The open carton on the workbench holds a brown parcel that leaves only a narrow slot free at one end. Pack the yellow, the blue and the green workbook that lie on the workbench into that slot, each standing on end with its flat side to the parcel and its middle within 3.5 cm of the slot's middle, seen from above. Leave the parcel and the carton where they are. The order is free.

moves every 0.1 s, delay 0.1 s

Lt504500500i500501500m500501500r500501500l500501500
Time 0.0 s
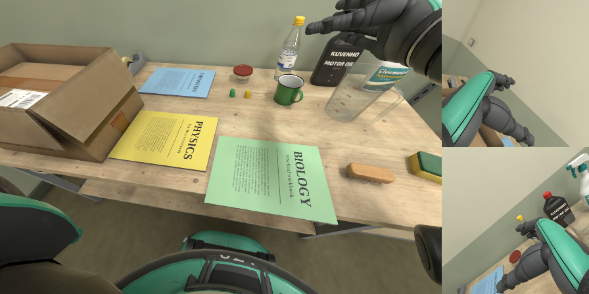C555 R548521332430522568569496572096t515488623i521606624m504606625r487607622l472604602e602580247 L415485329547516587582529451096t515512623i521394624m504394625r487393622l472396602e390568267

Lt518491501m500506500r500505500l500504502
Lt517482502i500502500l500504502
Lt513467503i500505501r500505500l501504503
Lt507467500i500504501r500502500
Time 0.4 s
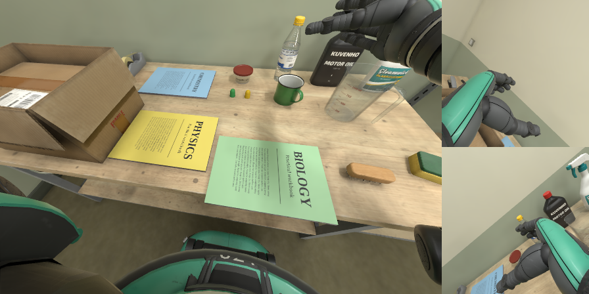C555 R548521332430522568569496572096t515488623i521606624m504606625r487607622l472604602e602580247 L415485329547516587582529451087t531499625i521397624m504399625r488398622l472399604e390568267

Lt505467497l500501500
Lt505470493
Lt505479494l499497499
Lt505489495
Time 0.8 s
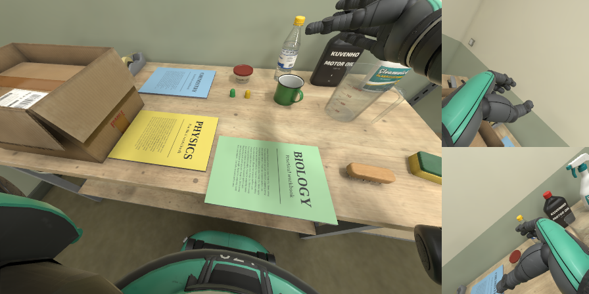C555 R548521332430522568569496572096t515488623i521606624m504606625r487607622l472604602e602580247 L415485329547516587582529451044t538458622i521400625m504400625r488399622l473404606e390568267

Lt504496498
Lt504499499
Lt504499499
Lt504499499
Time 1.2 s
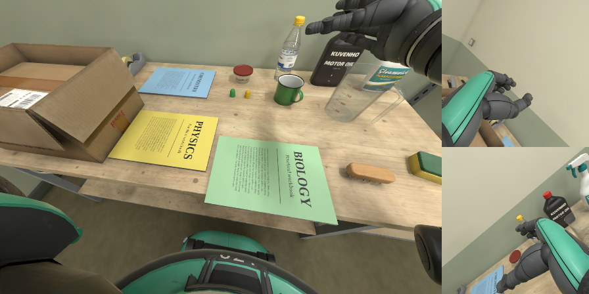C555 R548521332430522568569496572096t515488623i521606624m504606625r487607622l472604602e602580247 L415485329547516587582529451037t544452619i521400625m504400625r488399622l472401605e390568267

Lt504500499
L500501503499500502500t504500499
L499503509497500504500t504500498
L500509516495500507500t504500498
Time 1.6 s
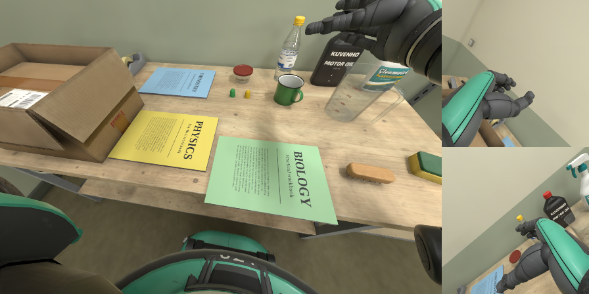C555 R548521332430522568569496572096t515488623i521606624m504606625r487607622l472604602e602580247 L415486330546518587581531450036t549451617i521400625m504400625r488399622l472401605e390567267

L503516521493501509500t508499496
L508523524492502512500t519497490
L512529524492503513500t520497489
L516533523493504513500t520497488
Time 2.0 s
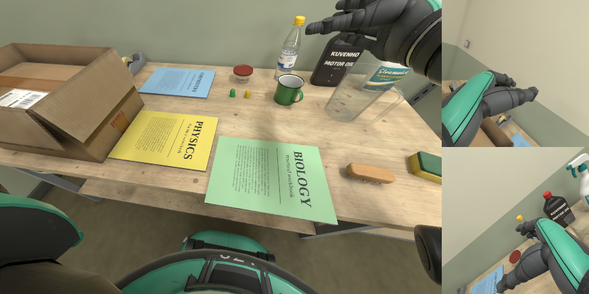C555 R548521332430522568569496572096t515488623i521606624m504606625r487607622l472604602e602580247 L417494339544534583575537445035t565449610i521400625m504400625r488399622l471400605e388566265

L520535522494505513500t518496485
L522535521494505514500t516495484
L523534521494505514500t514493482e495498492
L523531521495505514500t509493486e493493494
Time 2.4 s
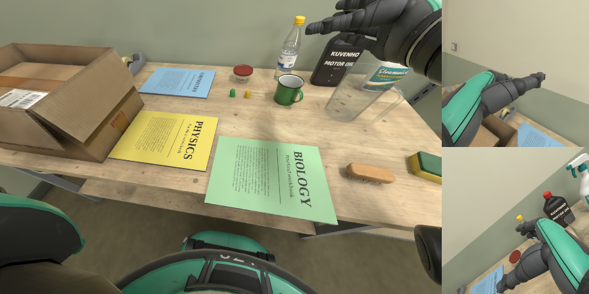C555 R548521332430522568569496572096t515488623i521606624m504606625r487607622l472604602e602580247 L425509348541549577563545437029t587444591i521400625m504400625r488399622l471400605e389569262

L523529520495506514500t505492488
L520525517495505512500
L515519513497504510500t500497496
L509511508498503506500
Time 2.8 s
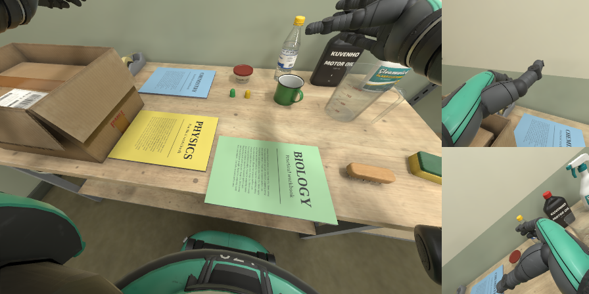C555 R548521332430522568569496572096t515488623i521606624m504606625r487607622l472604602e602580247 L434521356536562570549551429020t595435577i521400625m504400625r488399622l471401605e386565261

L504504503t499499500
Lt499499500
hold
hold
hold
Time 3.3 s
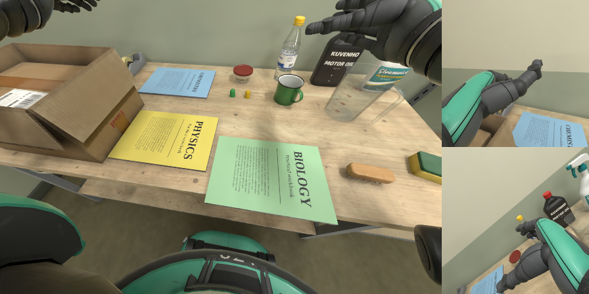C555 R548521332430522568569496572096t515488623i521606624m504606625r487607622l472604602e602580247 L436523358535564568546552428019t593434576i521400625m504400625r488399622l471401605e385563261

L500500500t500501500
R500500500
R500501500e499497491 L500501500e501497495
Re498494485 Le502495492
Re498491480 Le504494490
Re497490479 Le505494489
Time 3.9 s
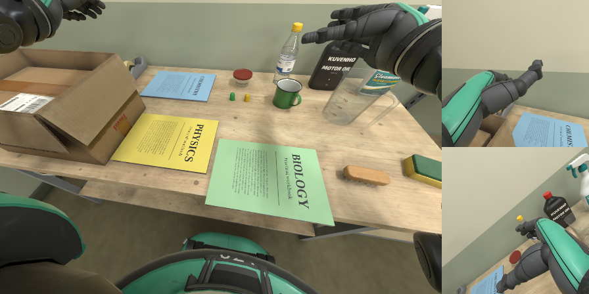C554 R548525334430522568569496572096t515488623i521606624m504606625r487607622l472604602e602583245 L436527359535564568546552428020t593434576i521400625m504400625r488399622l471401605e385566261

Re497488478 L500501500e505492488
Re497487478 Le505492487
Re496487479 Le505492488
Re496487481 L500500500e505491489
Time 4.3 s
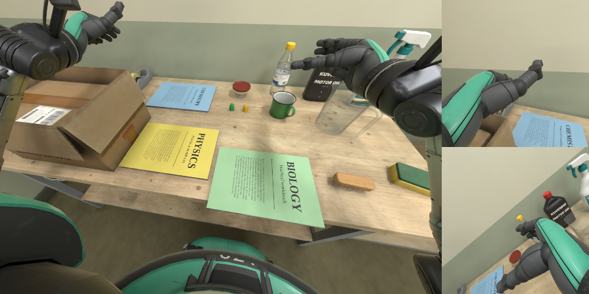C552 R549534337430522568569496572096t515488623i521606624m504606625r487607622l472604602e602587240 L437536363535564568546552428020t593435576i521400625m504400625r488399622l471401605e388572260

Re497488484 Le504492490
R500500499e498491488 L500500499e503493492
Re498494492 Le502495495
R500499500
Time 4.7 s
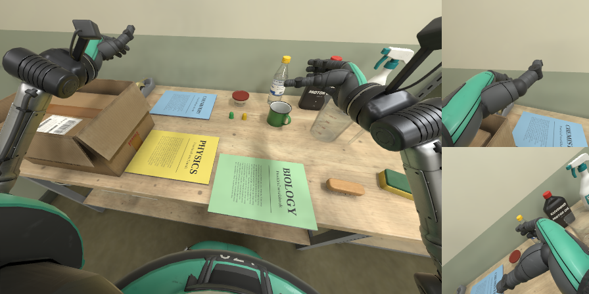C551 R549541339430522568569496572096t515488623i521606624m504606625r487607622l472604602e601590236 L437544365535564568545552428020t593435576i521400625m504400625r488399622l471402605e390576258

hold
hold
hold
hold
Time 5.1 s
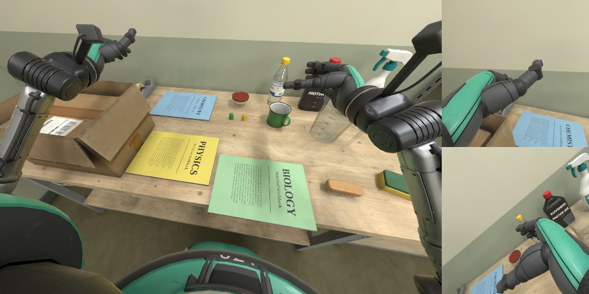C551 R549542339430522568569496572096t515488623i521606624m504606625r487607622l472604602e601589235 L437544365535564568546552428020t593435576i521400625m504400625r488399622l471402605e390576257

hold
Le509509503
Le521521507
Le529528509
Le533528511
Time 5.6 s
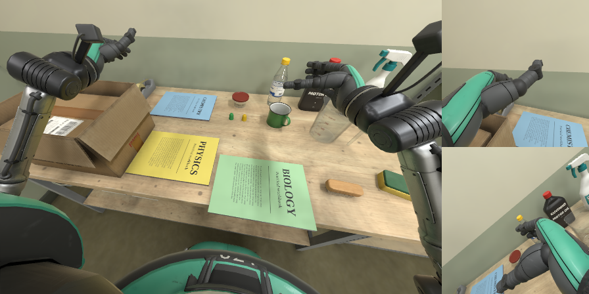C551 R549542339430522568569496572096t515488623i521606624m504606625r487607622l472604602e601589235 L437544365535564568546552428020t593435576i521400625m504400625r488399622l471402605e394580258

L501499500e536526511
Le538523511
Le539520511
R500500500 Le540518511
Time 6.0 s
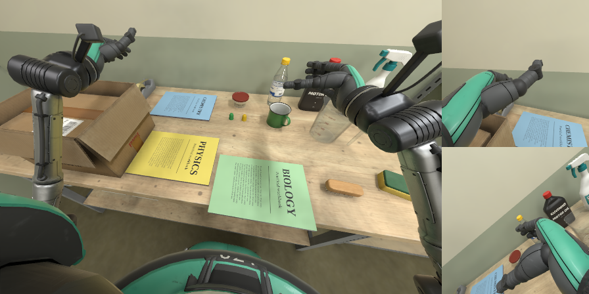C551 R549542339430522568569496572096t515488623i521606624m504606625r487607622l472604602e601589235 L437544365535564568546552428020t593435576i521400625m504400625r488399622l471402605e409591263

L501500500e536513510
Le521507506
hold
hold
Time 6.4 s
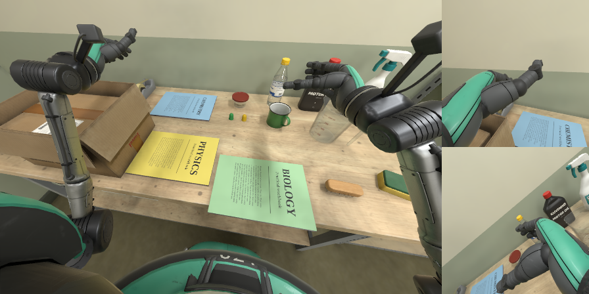C551 R549542340430522568569496572096t515488623i521606624m504606625r487607622l472604602e600589235 L437544365535564568546552428020t593435576i521400625m504400625r488399622l471402605e422597266

hold
L502505508499499503500
L505512517499497505500
L507519528498494508500
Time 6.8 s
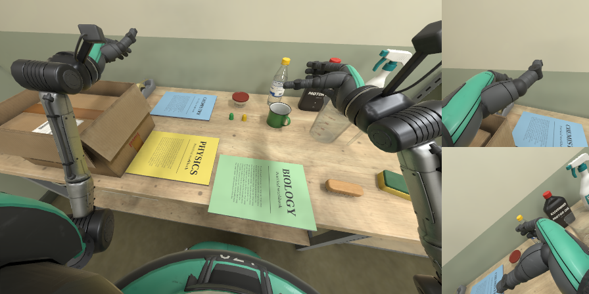C551 R549542340430522568569496572096t515488623i521606624m504606625r487607622l472604602e601589235 L438545366534565568545552428020t593435576i521400625m504400625r488399622l471402605e423596267

L509524535497492510500
L509525540497492511500
L508524542497491512500
L506524543496490512500
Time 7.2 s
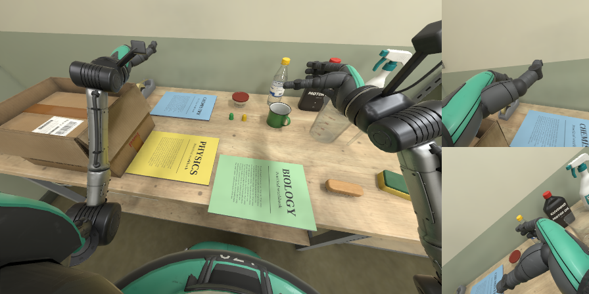C551 R549542340430522568569496572096t515488623i521606624m504606625r487607622l472604602e601589235 L440554380518571568545555430020t593435576i521400625m504400625r488399622l471402605e426595272

L505524542496489512500
L502527539496489511500
L499531536496489510500
L494536530496489509500
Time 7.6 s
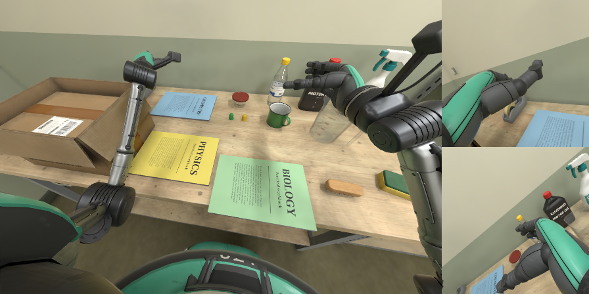C551 R549542339430522568569496572096t515488623i521606624m504606625r487607622l472604602e601589235 L441565397496577564546559433020t593435576i521400625m504400625r488399622l471402605e433591282

L491539525496489507500
L487542520496489506500e507493509
L484544517496490505500
L480544515497491504500
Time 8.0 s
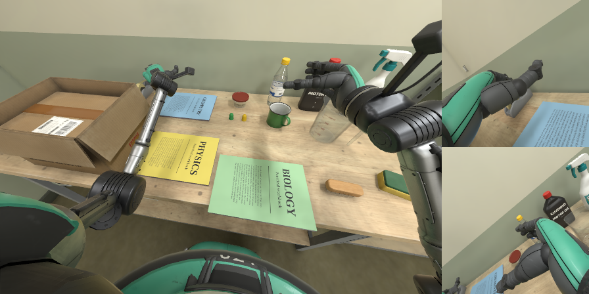C551 R549542339430522568569496572096t515488623i521606624m504606625r487607622l472604602e601589235 L437581409478579557550559437020t593435576i521400625m504400625r488399622l471402605e438588288

L478544514497491502500
L477542513497492502500
L478539512496492502500
L481532509497494501500
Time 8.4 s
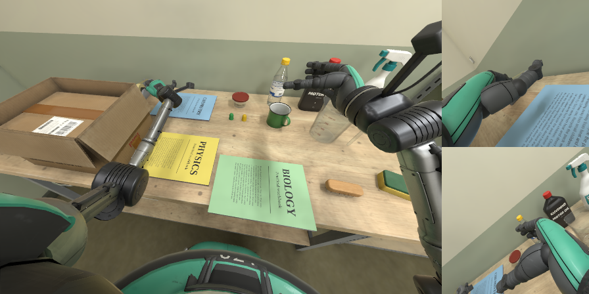C551 R549542340430522568569496572096t515488623i521606624m504606625r487607622l472604602e601589235 L428600415467581549555559441020t593435576i521400625m504400625r488399622l471402605e440584292

L486522507498496501500
L492512503
L498503500500499500500
L500500499
